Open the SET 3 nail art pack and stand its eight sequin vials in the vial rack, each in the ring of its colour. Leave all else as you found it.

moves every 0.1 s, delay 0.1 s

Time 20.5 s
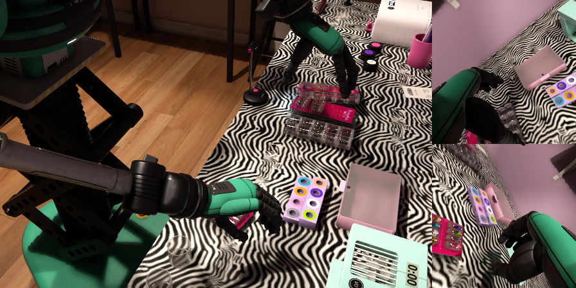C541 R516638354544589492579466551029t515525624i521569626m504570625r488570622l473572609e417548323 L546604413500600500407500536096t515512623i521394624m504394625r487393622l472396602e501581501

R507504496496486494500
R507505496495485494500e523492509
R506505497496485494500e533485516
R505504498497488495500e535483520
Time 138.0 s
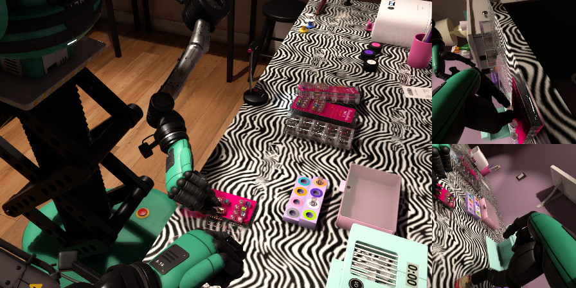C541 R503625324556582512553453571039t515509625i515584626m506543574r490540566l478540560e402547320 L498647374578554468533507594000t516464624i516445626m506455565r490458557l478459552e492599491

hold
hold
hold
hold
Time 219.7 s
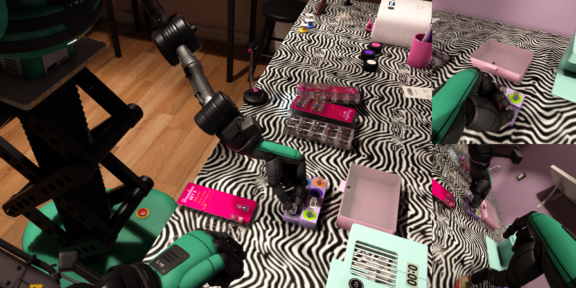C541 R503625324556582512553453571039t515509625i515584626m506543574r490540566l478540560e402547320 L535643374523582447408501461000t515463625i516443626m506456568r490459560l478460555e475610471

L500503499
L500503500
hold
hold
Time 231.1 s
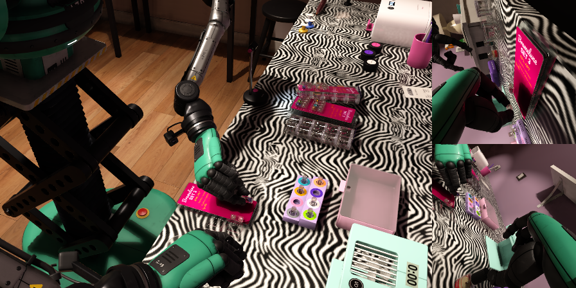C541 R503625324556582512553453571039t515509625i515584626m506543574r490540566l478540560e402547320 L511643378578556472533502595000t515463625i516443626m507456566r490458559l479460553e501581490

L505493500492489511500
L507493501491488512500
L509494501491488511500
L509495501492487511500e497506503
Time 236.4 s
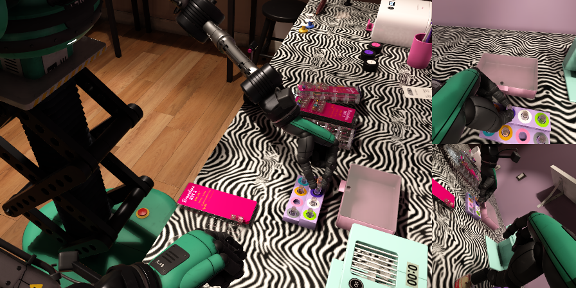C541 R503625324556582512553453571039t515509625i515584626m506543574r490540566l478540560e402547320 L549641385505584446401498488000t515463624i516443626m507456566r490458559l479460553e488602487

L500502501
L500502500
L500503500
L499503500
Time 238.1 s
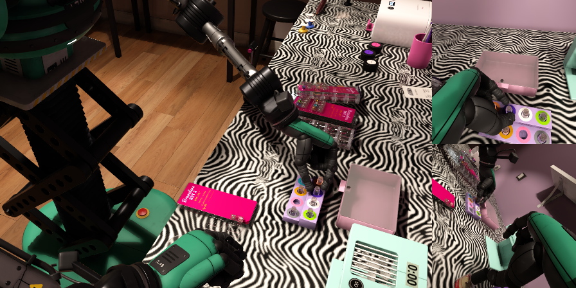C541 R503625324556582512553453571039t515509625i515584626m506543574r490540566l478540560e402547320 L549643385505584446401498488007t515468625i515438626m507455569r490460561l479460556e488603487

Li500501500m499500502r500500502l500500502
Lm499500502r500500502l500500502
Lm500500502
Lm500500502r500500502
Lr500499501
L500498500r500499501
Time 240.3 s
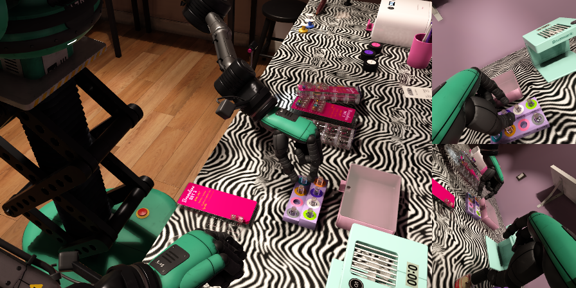C541 R503625324556582512553453571039t515509625i515584626m506543574r490540566l478540560e402547320 L538634382524591468414536536006t515468625i515438626m506456574r490460566l478461559e492598491

L484500495508512489500
L483500495508512489500
L482501494508512489500
L482501493508512488500
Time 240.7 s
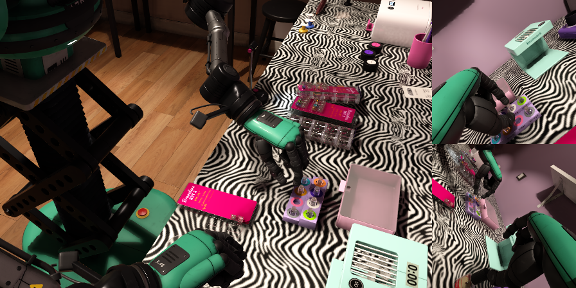C541 R503625324556582512553453571039t515509625i515584626m506543574r490540566l478540560e402547320 L532634380534590474429543555006t515468625i515438626m506456574r490460566l478461559e494596492

L481501493508513488500
L481502494508512488500
L482502494508512489500
L482502494508512489500e504494497
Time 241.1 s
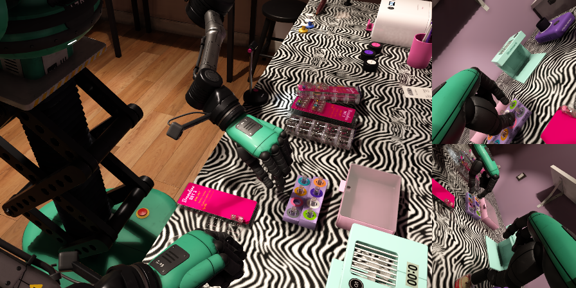C541 R503625324556582512553453571039t515509625i515584626m506543574r490540566l478540560e402547320 L524635377545586478448546572006t515468625i515438626m506456574r490460566l478461559e494595491

L483502494507512488500
L483504494508512488500
L484504495508512489500
L484504495508512489500
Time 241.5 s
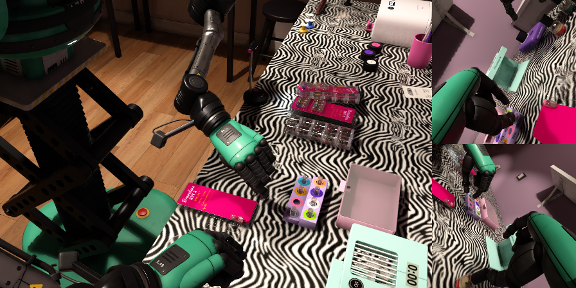C541 R503625324556582512553453571039t515509625i515584626m506543574r490540566l478540560e402547320 L518636374556580479470544585006t515468625i515438626m506456574r490460566l478461559e496593489

L484504495508513488500
L485504496508513488500
L487505497508512489500e504491495
L488505497508512489500
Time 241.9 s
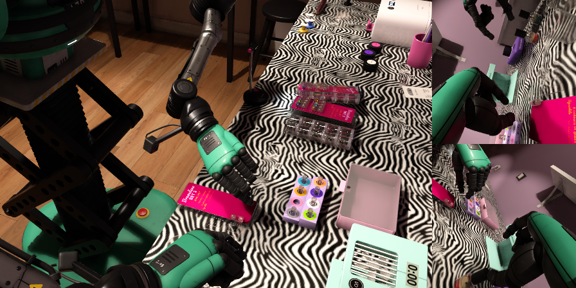C541 R503625324556582512553453571039t515509625i515584626m506543574r490540566l478540560e402547320 L513638372564574477490537592006t515468625i515438626m506456574r490460566l478461559e496591488

L489505497508512488500
L491506498508512488500
L493506498508512489500
L494506499508512489500
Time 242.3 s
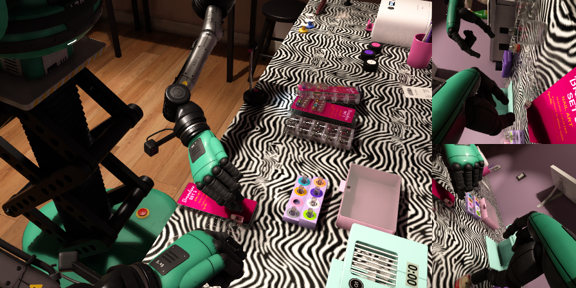C541 R503625324556582512553453571039t515509625i515584626m506543574r490540566l478540560e402547320 L508640371572564473515524596006t515468625i515438626m506456574r490460566l478461559e498587485

L496506500508512488500
L497507500507511489500
L499507500506509492500e504490496
L500507501504506495500
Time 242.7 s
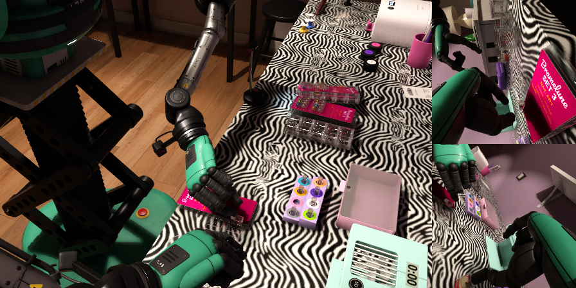C541 R503625324556582512553453571039t515509625i515584626m506543574r490540566l478540560e402547320 L507643370577555468532510594006t515468625i515438626m506456574r490460566l478461559e500584484

L500507500502503497500
L500507500
hold
hold
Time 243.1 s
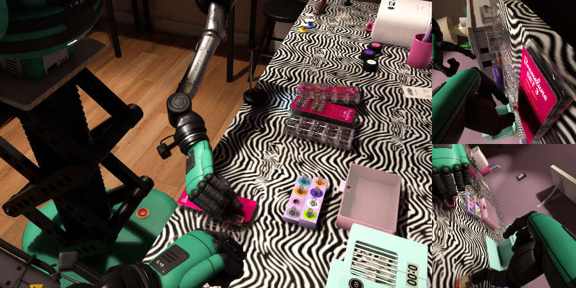C541 R503625324556582512553453571039t515509625i515584626m506543574r490540566l478540560e402547320 L507645370577554467535507593006t515468625i515438626m506456574r490460566l478461559e499584483

hold
L499501500
L499503500
L499504501
L500504501
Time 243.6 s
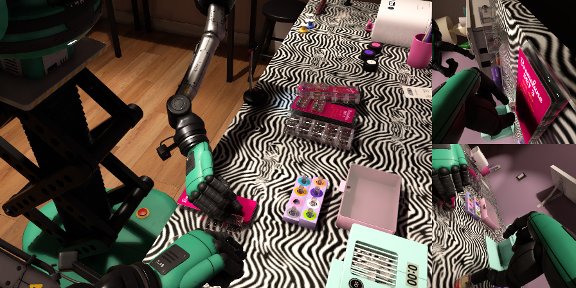C541 R503625324556582512553453571039t515509625i515584626m506543574r490540566l478540560e402547320 L507646370577554467535507593006t515468625i515438626m506456574r490460566l478461559e499585483

L500504501
L500503502
L501502502
L501501502
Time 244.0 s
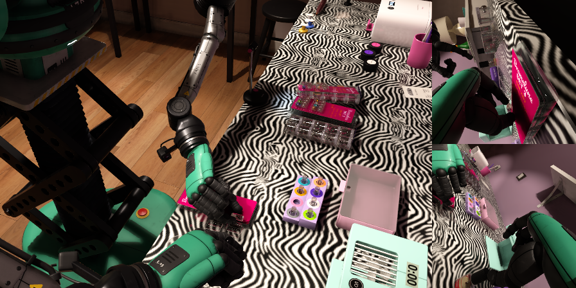C541 R503625324556582512553453571039t515509625i515584626m506543574r490540566l478540560e402547320 L507647371577554467535507593006t515468625i515438626m506456574r490460566l478461559e499586484

hold
hold
Lt501500500
hold
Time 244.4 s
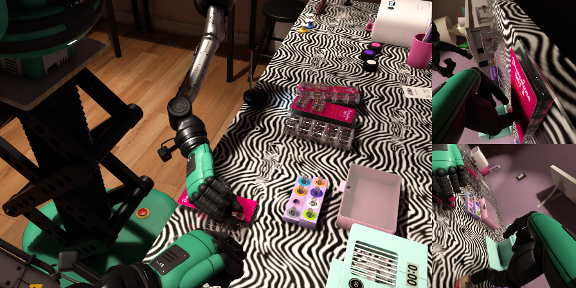C541 R503625324556582512553453571039t515509625i515584626m506543574r490540566l478540560e402547320 L507648371577554467535507593006t514468625i515438626m506456574r490460566l478461559e499586484

hold
hold
hold
hold
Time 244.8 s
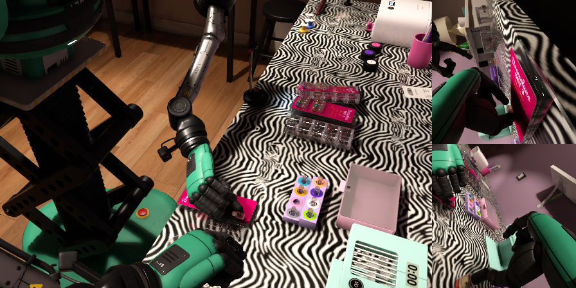C541 R503625324556582512553453571039t515509625i515584626m506543574r490540566l478540560e402547320 L507648371577554467535507593006t514468625i515438626m506456574r490460566l478461559e499586484

L501500501504500499500
L501501502507500498500
Lt502500500
hold
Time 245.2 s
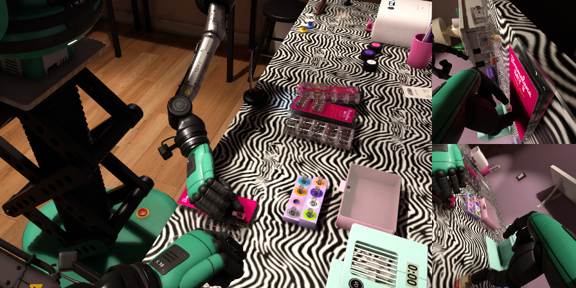C541 R503625324556582512553453571039t515509625i515584626m506543574r490540566l478540560e402547320 L508648372578554470535501594006t515468625i515438626m506456574r490460566l478461559e499583482

Lt500500499
hold
Lt500501500
L500500500501500500500i500501499
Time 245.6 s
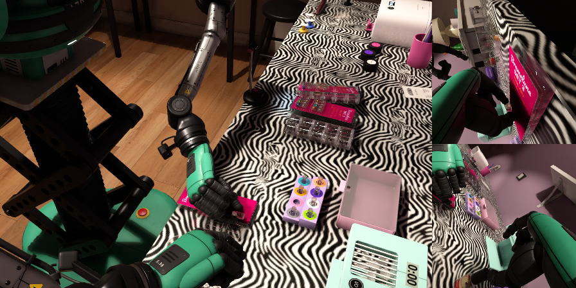C541 R503625324556582512553453571039t515509625i515584626m506543574r490540566l478540560e402547320 L508648372578554470535501594006t515468624i515438626m506456574r490460566l478461559e500583482

Lt500500501
hold
hold
hold
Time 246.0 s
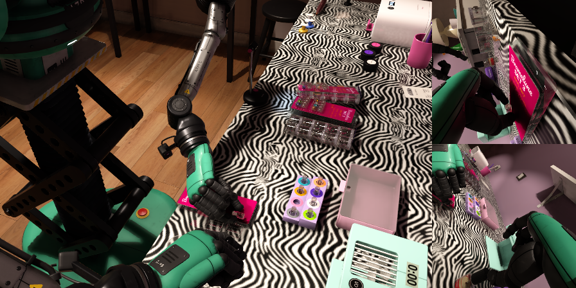C541 R503625324556582512553453571039t515509625i515584626m506543574r490540566l478540560e402547320 L508648372578555471535500594006t515468625i515438625m506456574r490460566l478461559e500583482

Lt500495500i500502501
Lt500494500i500503501
L499501501t500494499i501504500
Lt500494500i501507500
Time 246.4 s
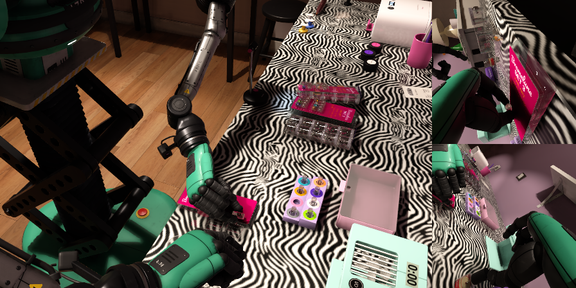C541 R503625324556582512553453571039t515509625i515584626m506543574r490540566l478540560e402547320 L508648372578555470535500594001t515464625i515440626m506456574r490460566l478461559e500583482

L500501500t500496499i501506499
Lt501494498i502509497m500500497r500500497l500500498
Lt501493497l501500497
Lt501489497i502511497m500500497r500500497
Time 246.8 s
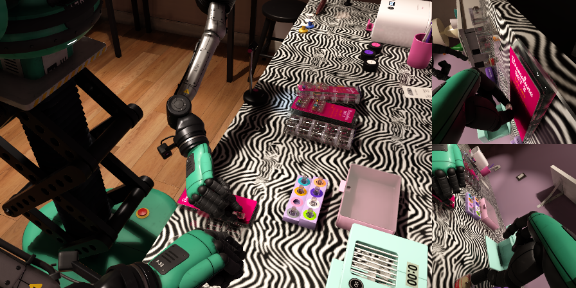C541 R503625324556582512553453571039t515509625i515584626m506543574r490540566l478540560e402547320 L508648372578555470535500594000t515463625i516441626m506456572r490460564l479461558e500583482

L500500501m500500497r500500497l501499498
L500499501t501490498m500500497r500500497l500500498
L500497500
L500494499t502493498i501509497m500500497r500499498l500500498
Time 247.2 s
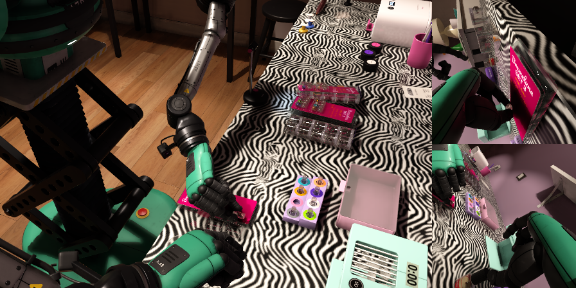C541 R503625324556582512553453571039t515509625i515584626m506543574r490540566l478540560e402547320 L508647372578555471535500594000t514462625i516442627m506456569r490460561l479460555e500583482

L500491499m500500498l500499499
L500491500i501508498m500500499
Lt502492498m500500501r499499501
Ll500500501
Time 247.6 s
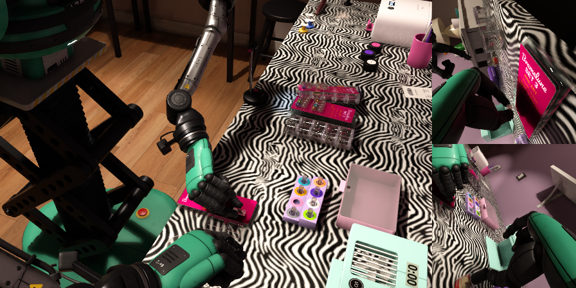C541 R503625324556582512553453571039t515509625i515584626m506543574r490540566l478540560e402547320 L508644372578555471535500594000t514463625i516442627m506456567r490459559l479460554e500581482

hold
hold
L501496500498497502500e500499500
L501493501495494504500
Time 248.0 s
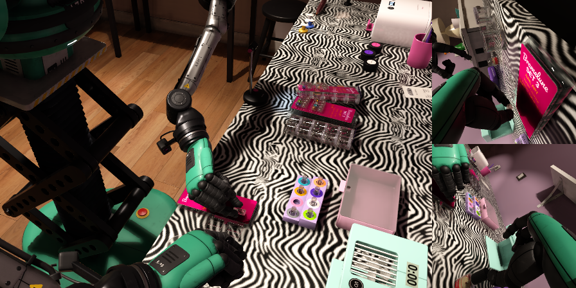C541 R503625324556582512553453571039t515509625i515584626m506543574r490540566l478540560e402547320 L508644372578555471534501594000t515463625i516442627m506456568r490458560l478460555e500581482

L502492501493491507500
L503495501492489509500
L506494500490487510500
L506495501490487510500
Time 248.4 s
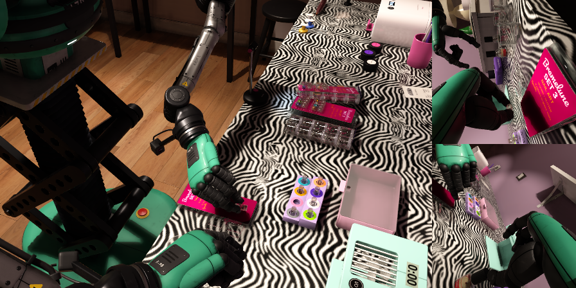C541 R503625324556582512553453571039t515509625i515584626m506543574r490540566l478540560e402547320 L509641372575561476518516597000t515463625i516442627m506456568r490458560l478460555e499585484

L507494502490487510500
L508494502490487510500e496508503
L509495502490488510500
L509495502491488510500
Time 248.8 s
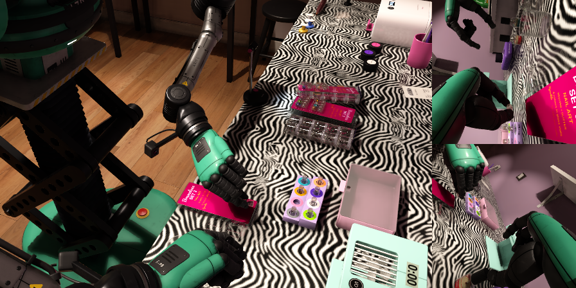C541 R503625324556582512553453571039t515509625i515584626m506543574r490540566l478540560e402546320 L512639373569569480496531595000t515463625i516442627m506456568r490458560l478460555e497589486

L510496503491487510500t503492498
L510496503490487510500
L511497503490487509500
L511497503491487509500
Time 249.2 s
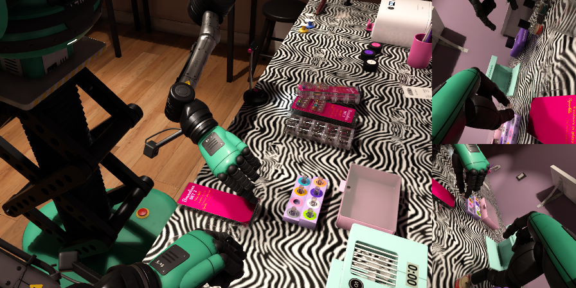C541 R503625324556582512553453571039t515509625i515584626m506543574r490540566l478540560e402547320 L516638374563575482477541588000t516463625i516442627m506456568r490458560l478460555e495593487

L512497503491487510500
L513497503490488510500e497505501
L512497504490488510500
L512496504490487510500
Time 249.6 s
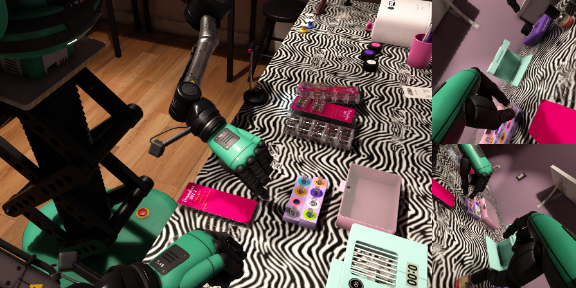C541 R503625324556582512553453571039t515509625i515584626m506543574r490540566l478540560e402547320 L521638376555581481455548575000t517462625i516442627m506456568r490458560l478460555e493596488

L512497504491487510500
L512498503491487510500t500493498
L512498503490487510500
L512499504490487510500
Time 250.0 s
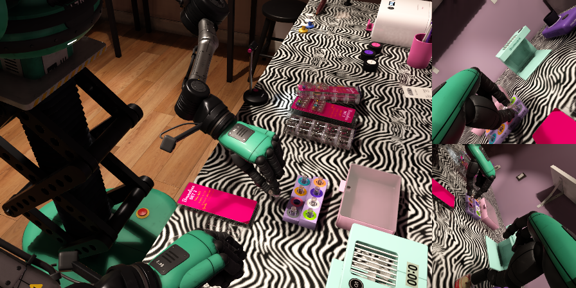C541 R503625324556582512553453571039t515509625i515584626m506543574r490540566l478540560e402547320 L525637377546586479435549558000t516462625i516442627m506456568r490458560l478460555e491599488

L512499504491487509500
L512499504491487509500e497503497
L512499503490488510500
L511499503490488510500
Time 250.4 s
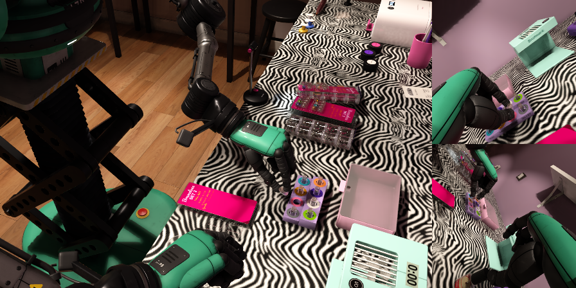C541 R503625324556582512553453571039t515509625i515584626m506543574r490540566l478540560e402547320 L531637379537589473417545534000t516462625i516442627m506456568r490458560l478460555e489602486

L510500503491487510500
L509500503491487510500
L509500503490487510500
L508500503490487510500
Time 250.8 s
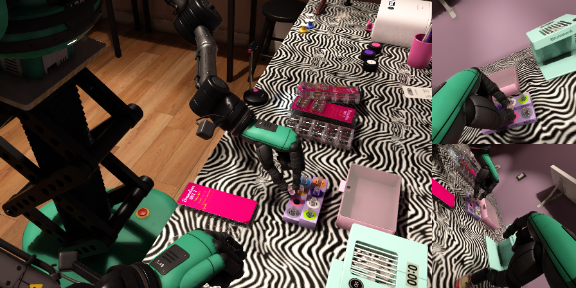C541 R503625324556582512553453571039t515509625i515584626m506543574r490540566l478540560e402547320 L534637380530590468408536515000t516462625i516442627m506456568r490458560l478460555e487603485

L507501503491487510500
L506502503491488510500e497502496
L505502502490488510500
L505501502490487510500
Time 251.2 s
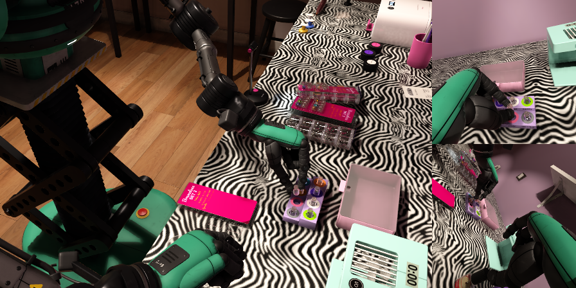C541 R503625324556582512553453571039t515509625i515584626m506543574r490540566l478540560e402547320 L537637381523588458403521490000t516462625i516442627m506456568r490458560l478460555e484605483

L503502502491487510500
L502503502491488510500
L501503501492490508500
L500503501494492506500
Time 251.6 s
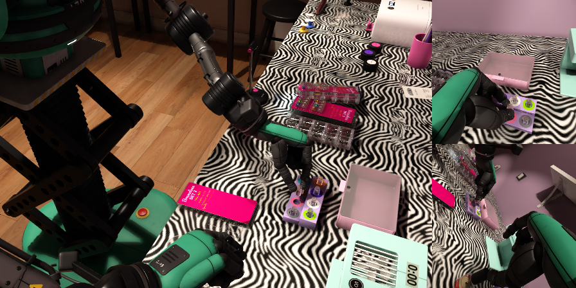C541 R503625324556582512553453571039t515509625i515584626m506543574r490540566l478540560e402547320 L538639381519585450404505472000t516462625i516442627m506456568r490458560l478460555e481608480

L500504501497495504500
L500505501
L500506500
L500506500
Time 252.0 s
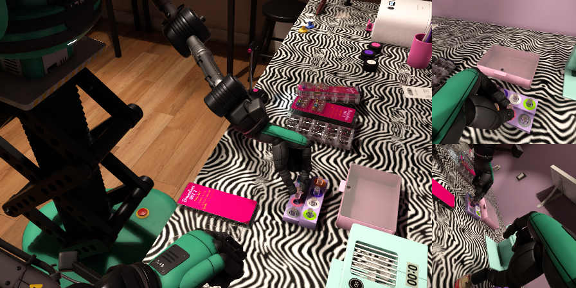C541 R503625324556582512553453571039t515509625i515584626m506543574r490540566l478540560e402547320 L538641381518584449405500467000t516462625i516442627m506456568r490458560l478460555e480608479

L500505500
L500504500
hold
hold
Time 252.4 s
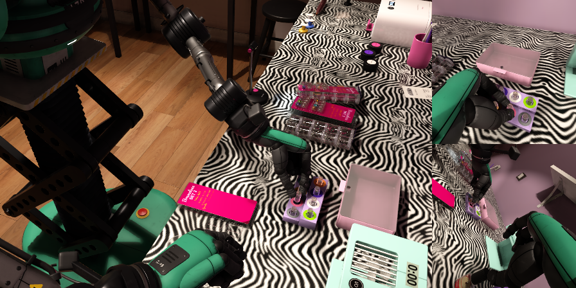C541 R503625324556582512553453571039t515509625i515584626m506543574r490540566l478540560e402547320 L538643381518584449405501468000t516462625i516442627m506456568r490458560l478460555e480609479

hold
L500500500
L500501501t499493498
L500502501
hold
L500501500
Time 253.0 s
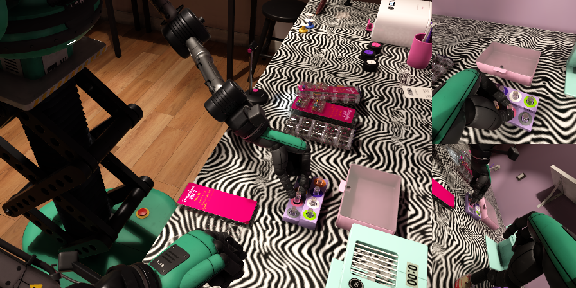C541 R503625324556582512553453571039t515509625i515584626m506543574r490540566l478540560e402547320 L538643381518584449405501468000t515462625i516442627m506456568r490458560l478460555e480609479

hold
hold
hold
L500500500t502493498
L500501500
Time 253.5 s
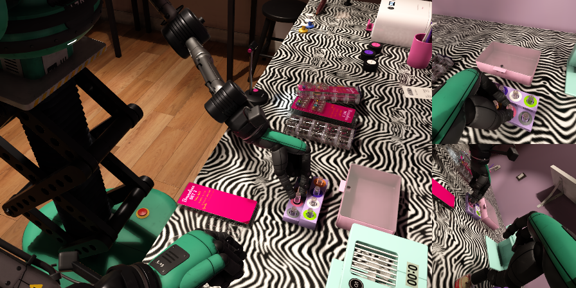C541 R503625324556582512553453571039t515509625i515584626m506543574r490540566l478540560e402547320 L538643381518584449405501468000t514462625i516442627m506456568r490458560l478460555e480609479

L500502500
L500502500
L500502500
L500503500
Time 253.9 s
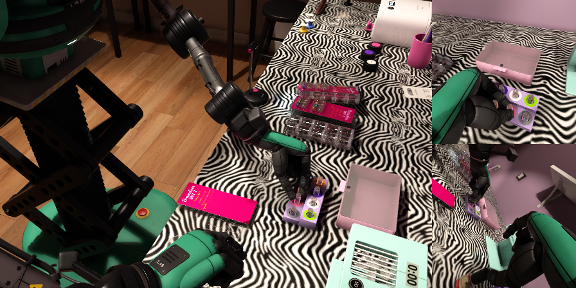C541 R503625324556582512553453571039t515509625i515584626m506543574r490540566l478540560e402547320 L538644381518584449405501468000t515462625i516442627m506456568r490458560l478460555e479609479

hold
hold
hold
Lt501496499i501504499
Lt499500500i500501500
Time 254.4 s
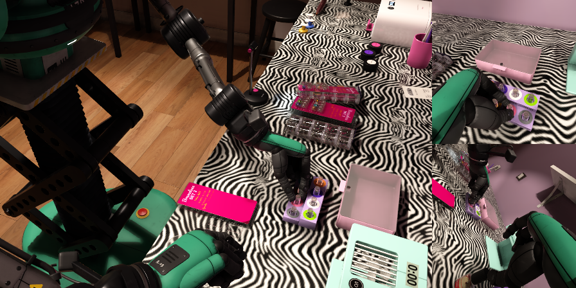C541 R503625324556582512553453571039t515509625i515584626m506543574r490540566l478540560e402547320 L538645381518584449405501468000t515462625i516442627m506456568r490458560l478460555e479609479

Lt500501500i500499500
Lt500502500i500499500
Lt501502500i500498500
Lt500503500i499497500
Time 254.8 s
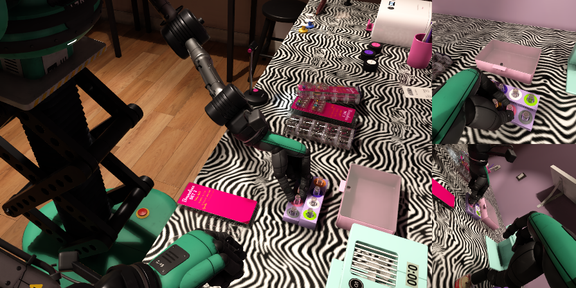C541 R503625324556582512553453571039t515509625i515584626m506543574r490540566l478540560e402547320 L538645381518584449405501468001t515464625i516441627m506456568r490458560l478460555e479609479

Lt500505499i499495499m500500502r500500502l500500502
Lt500504499i499497499
Lt500502499i500499499m500500502r500500502
Lm500500502r500500502l500500502
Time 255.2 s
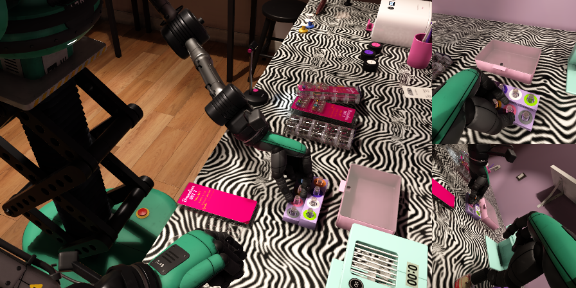C541 R503625324556582512553453571039t515509625i515584626m506543574r490540566l478540560e402547320 L538645381518584449405501468007t515469625i515437626m506456570r490458562l478460557e479609479

Lt500499500m500500502r500500502
Lm500500502
Lm500500502r500501501
Li500501500r500501501l501501501
Lm500500502
L499498500r500501501
L499495500
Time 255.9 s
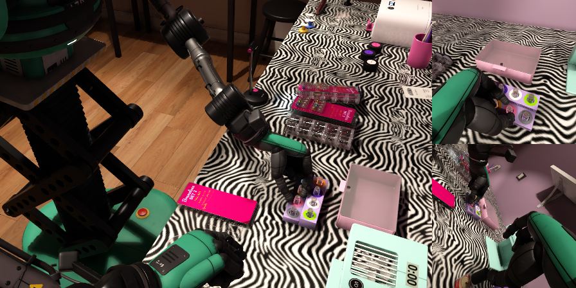C541 R503625324556582512553453571039t515509625i515584626m506543574r490540566l478540560e402547320 L538645381518584449405501468006t515468624i516438626m507456574r490459565l479461559e479609479

L499493500
L500490500e504497501
L500487500
L500484501
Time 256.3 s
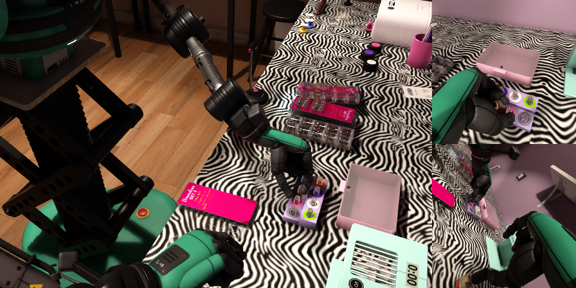C541 R503625324556582512553453571039t515509625i515584626m506543574r490540566l478540560e402547320 L538642381518584449405501468006t515468624i516438626m507456574r490460566l479461559e480609479

L500487501
L500493500
hold
hold
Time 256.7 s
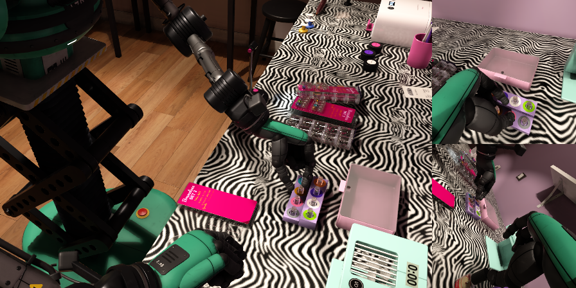C541 R503625324556582512553453571039t515509625i515584626m506543574r490540566l478540560e402547320 L538638381518584449405501468006t515468624i516438626m507456574r490460566l479461559e481608479

hold
L498494502t500505500i499495500
L494487503t500511500i499489500
L490479505500501500500t500515500i499484500
L486474506500502500500t500517500i500483500e504498508
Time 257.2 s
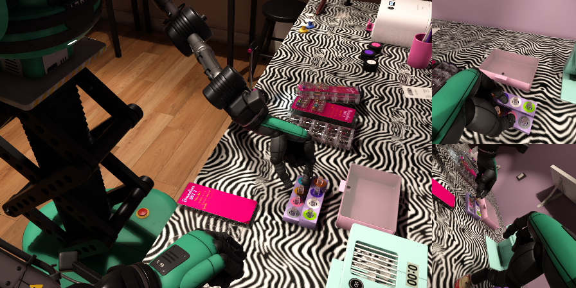C541 R503625324556582512553453571039t515509625i515584626m506543574r490540566l478540560e402547320 L536634382518584449405501468017t515475625i515431626m507456574r490460566l479461559e481608481

L482473508500504500500t500518500i500483500
L480475509500506500500i500488500
L479478509500507500500
L479479509500507500500
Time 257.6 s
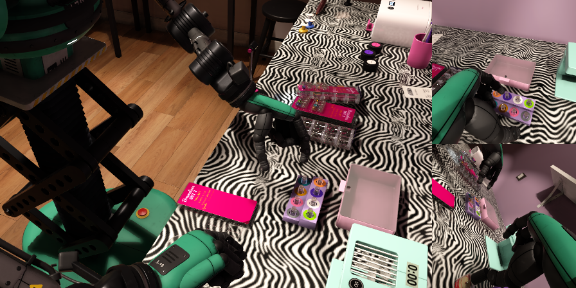C541 R503625324556582512553453571039t515509625i515584626m506543574r490540566l478540560e402547320 L529623385515584447403501474046t515494625i515412626m507456574r490460566l479461559e482608486

L482482507500505500500
L488486505500504500500e504498505
L494493502
L498498500
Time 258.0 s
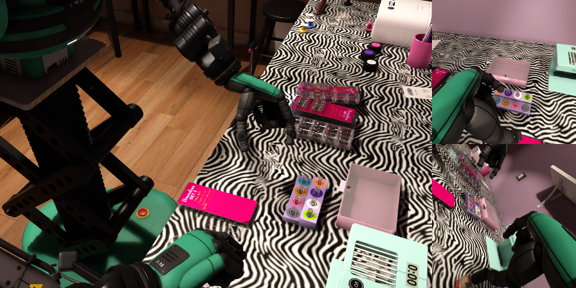C541 R503625324556582512553453571039t515509625i515584626m506543574r490540566l478540560e402547320 L522616388512584446402501481048t515496625i515411626m507456574r490460566l479461559e483608488

hold
hold
hold
hold
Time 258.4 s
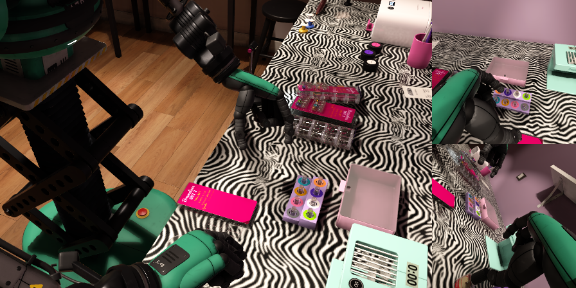C541 R503625324556582512553453571039t515509625i515584626m506543574r490540566l478540560e402547320 L522616388511584446402501481048t515496625i515411626m507456574r490460566l479461559e483608488

hold
hold
hold
hold
